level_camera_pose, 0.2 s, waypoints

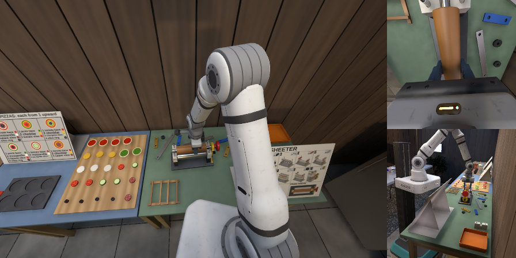R 9 689 447, 0 100 0, -12 0 99, 43. Base. Camera 810, 0 76 65, 100 0 0
R502672362500600500488500599043 B500500500

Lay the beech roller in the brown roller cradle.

R502663361500600500488500599033
